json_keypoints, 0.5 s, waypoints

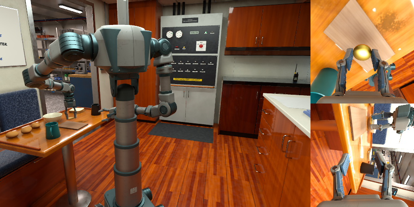R 409 25 835, 70 64 -31, 23 20 95, 60. L 543 219 821, 11 -1 -99, -3 -100 0, 42. Base. Camera -919 359 1270, 83 -49 -25, -51 -86 0
{"right": {"points": [324.9, -51.7, 871.5, 400.1, 17.3, 796.9, 418.4, 33.4, 872.5]}, "left": {"points": [529.1, 220.0, 940.7, 541.9, 188.2, 821.6, 543.5, 250.3, 821.4]}, "base": [0.0, 0.0, 0.000]}

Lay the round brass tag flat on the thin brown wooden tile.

{"right": {"points": [325.2, -51.9, 871.5, 400.1, 17.1, 796.7, 418.6, 33.3, 872.3]}, "left": {"points": [547.2, 219.9, 891.4, 550.3, 190.7, 771.5, 551.8, 248.2, 771.4]}, "base": [0.0, -0.2, 0.000]}
